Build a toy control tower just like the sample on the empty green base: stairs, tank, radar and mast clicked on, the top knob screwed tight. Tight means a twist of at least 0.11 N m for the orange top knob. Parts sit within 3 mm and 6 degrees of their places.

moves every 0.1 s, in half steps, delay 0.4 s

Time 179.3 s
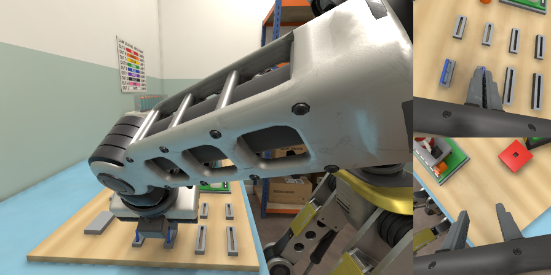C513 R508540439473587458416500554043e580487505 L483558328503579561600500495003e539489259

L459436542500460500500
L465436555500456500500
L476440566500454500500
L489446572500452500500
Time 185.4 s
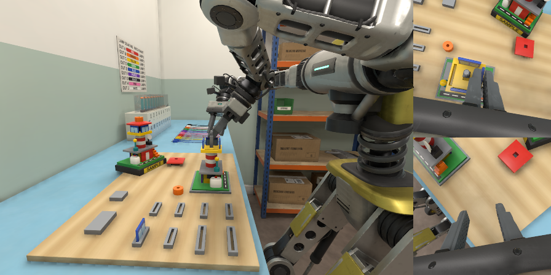C513 R508540439473587458416500554043e580486505 L502533393439579504506500600005e509465328

L516476484500508500500
L514480466500520500500
L505488447500532500500e507482412
L493496432498540500500
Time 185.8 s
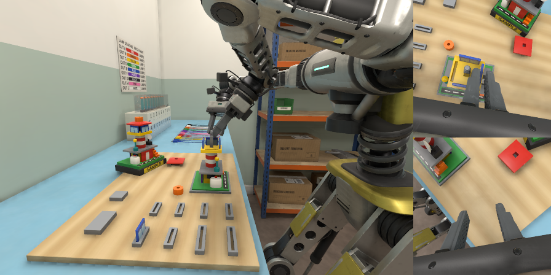C513 R508540439473587458416500554043e580486505 L505530393439579504507500600009e510463328

L478506424500546500500
L462518422500550500500
L454524421500550500500
L450526424500550498500e581534361
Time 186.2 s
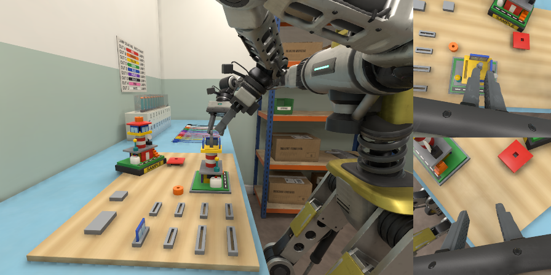C513 R508540439473587458416500554043e580486505 L507526386440579513521500598009e511460317

L453526429498548500508e579522395
L454524439500544502500e566508429
L457524445500542500500
L459522449500538500500
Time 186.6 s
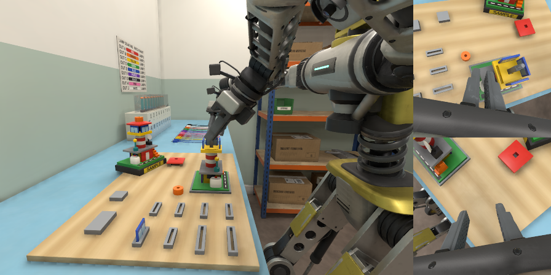C513 R508540439473587458416500554043e580486505 L500529369449579534555500584009e520466282

R500500500 L460522455500536500500e521532475
L460524457498536502500e512550480
L461530450498538502500e506554487
L461532445500542500500e499558494
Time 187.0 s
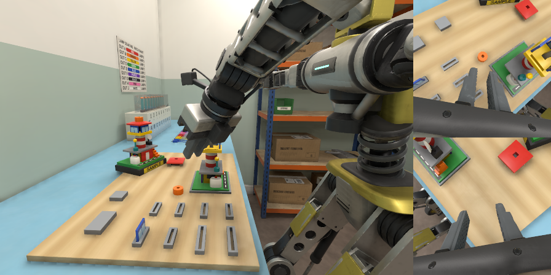C513 R508540439473587458416500554043e580486505 L490535355463579549580500560017e535469264

L458536443500546500500e487550506
L458544439500548500500
L465544448500542502500
L475540463500532502500
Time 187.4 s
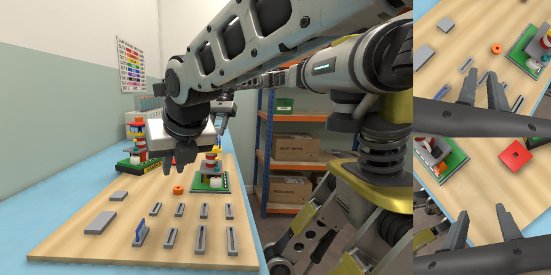C513 R508540439473587458416500554043e580486505 L481541344477579557593500537017e538478260

L485532480500520502500
L493520491500510502500
hold
L500502498498500500500
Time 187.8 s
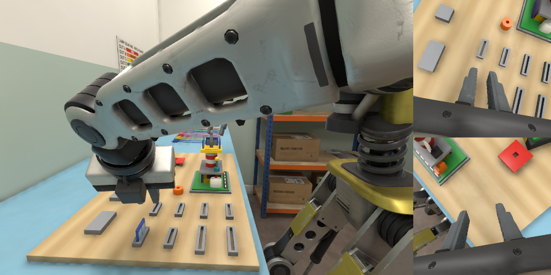C513 R508540439473587458416500554043e580486505 L472550332498579561600500504017e533487263

hold
hold
hold
L500504500
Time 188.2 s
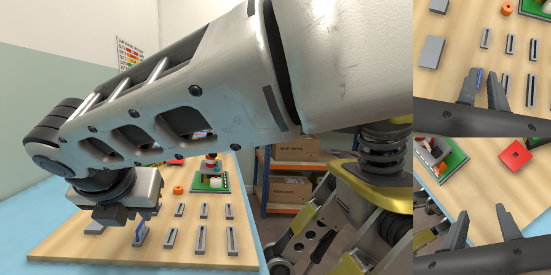C513 R508540439473587458416500554043e580486505 L470554329503579562600500494017e531490265

L498508500
L496516502
L496520502
L498518502
L498512500500498500500
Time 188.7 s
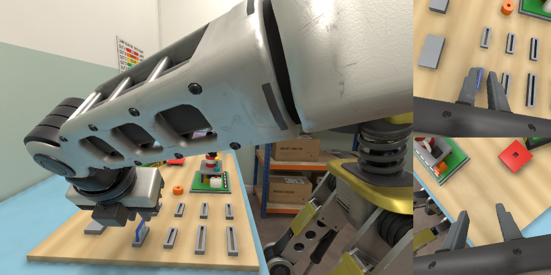C513 R508540439473587458416500554043e580486505 L470555328503579561600500494017e531490265

hold
L500502500500500500483
hold
hold
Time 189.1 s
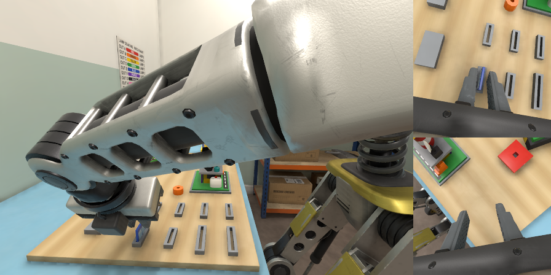C513 R508540439473587458416500554043e580486505 L469558329503579561600500494017e529492266

hold
hold
L500498500
L500494500
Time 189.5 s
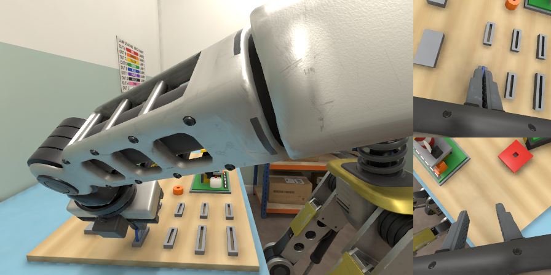C513 R508540439473587458416500554043e580486505 L469559329503579561600500495003e529492267

L502490500
L502484502500498500500
L505474507500490500500
L510462515500480500500
L516450528500468500500
